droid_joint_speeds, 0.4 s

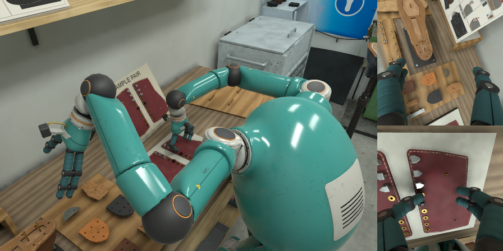R joints 119 12 -76 83 -91 97 -11, 396 135 862, 5 -15 -99, 31 -94 15, 60, tips 0 -39 138, 12 37 138, -12 37 138. L joints 117 146 -62 119 -94 104 -6, 244 625 1129, 20 54 -82, 98 -7 19, 126, tips 0 75 145, 12 -74 147, -12 -74 147. Torso joints 391. Base. Camera -338 676 1611, 64 -50 -58, -62 -79 0

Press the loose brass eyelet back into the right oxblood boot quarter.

[-0.02, -0.01, -0.02, -0.01, -0.02, -0.02, 0.00, 0.52, 0.000, 0.000, 0.000, 0.000, 0.000, 0.000, 0.000, 0.000, 0.000, 0.00, 0.00, 0.00, 0.00, 0.00, 0.00, 0.00, 0.00, 0.000, 0.000, 0.000, 0.000, 0.000, 0.000, 0.000, 0.000, 0.000, 0.000, 0.000, 0.000, 0.000]
